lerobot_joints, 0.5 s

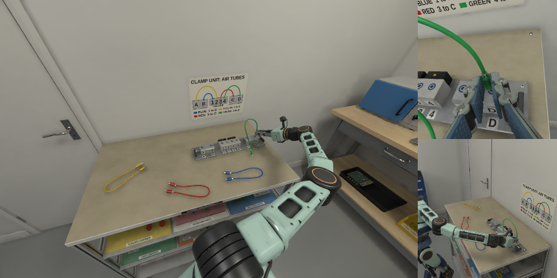R joints 103 95 85 45 -30 56 -79, 387 -680 968, 88 -4 -48, -5 -100 0, 13. Torso joints 405. Base. Head -40 39. Camera -14 80 1553, 60 -50 -63, -64 -77 0
{"j1.pos": 103.0, "j2.pos": 94.9, "j3.pos": 84.7, "j4.pos": 45.5, "j5.pos": -29.7, "j6.pos": 55.5, "j7.pos": -78.5, "grip.pos": 9, "t1.pos": 404.9, "forward.pos": 0.0, "left.pos": 0.0, "turn_left.pos": 0.0, "pan.pos": -40.0, "tilt.pos": 38.7}

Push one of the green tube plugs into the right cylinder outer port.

{"j1.pos": 101.4, "j2.pos": 95.2, "j3.pos": 84.8, "j4.pos": 43.3, "j5.pos": -29.5, "j6.pos": 55.8, "j7.pos": -78.9, "grip.pos": 0, "t1.pos": 404.9, "forward.pos": 0.0, "left.pos": 0.2, "turn_left.pos": 0.0, "pan.pos": -39.9, "tilt.pos": 38.7}
